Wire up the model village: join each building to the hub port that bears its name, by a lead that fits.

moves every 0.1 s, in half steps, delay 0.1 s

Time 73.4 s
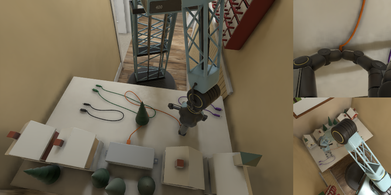C557 R551666313500600500541501591000t500488657i530623659m500508660r470620661e520496362

R497504491
R496504490
R494504491
R494504491
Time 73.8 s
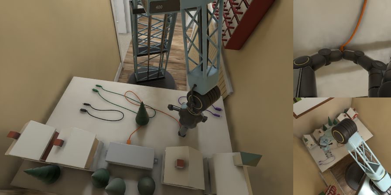C557 R551666311500600500540500591000t500489657i530623659m500509661r470620661e520497362

R493506493
R494508494
R497510497
R497510500
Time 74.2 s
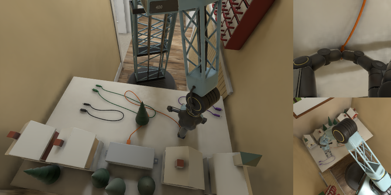C557 R550666309500600500540500591000t500487658i530623659m500508660r470620661e518498362

R500508503
hold
hold
R501504501500498500500
R504504504500496500500
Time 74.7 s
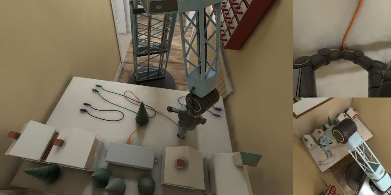C557 R550667309500600500540500591000t500487658i530623659m500507659r470620661e519499361

R506504506499498501500t500501499m500501500r500501499
R504504507496498501500t500499500i500501499m500504501r500503497
R504504507496500501500t500498500i500502498m500506501r500504496
R503504509496500501500
